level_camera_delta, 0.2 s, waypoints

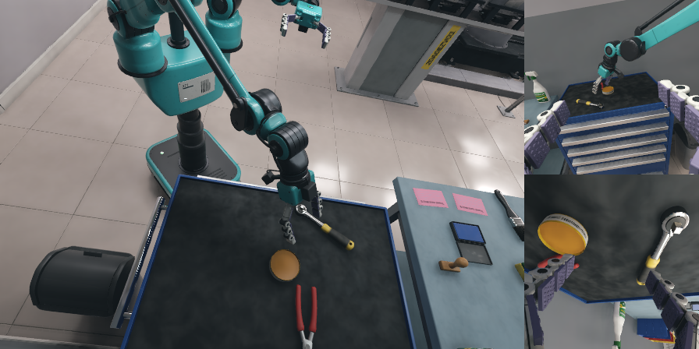R 212 609 260, 37 85 -37, 71 0 71, 98. L 192 387 764, -14 7 -99, -99 -6 14, 116. Camera 694, 13 82 55, 99 -16 0

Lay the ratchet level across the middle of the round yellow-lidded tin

R526499550498488499500 L500500500500500500500
